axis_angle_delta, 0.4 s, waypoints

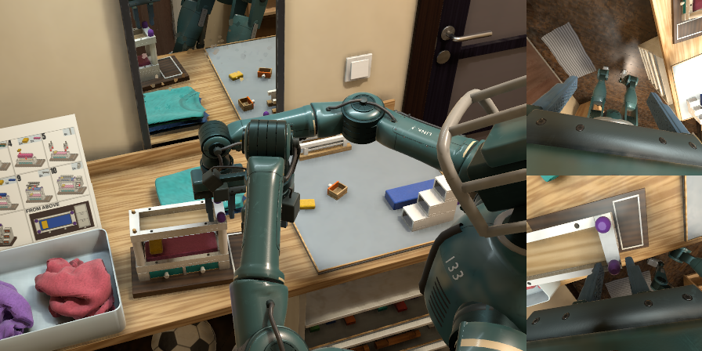R 617 -176 190, 0 0 -100, -86 -51 0, 35. L 406 95 435, 0 0 -100, 0 -100 0, 110. Base. Camera 158 775 1205, 27 -71 -65, -94 -34 -1

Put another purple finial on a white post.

right position: -0.4 -0.1 2.3; rotation: -0.04 0.05 1.00 0.5
left position: 0.0 0.0 0.0
base: 0.0 0.0 0.0
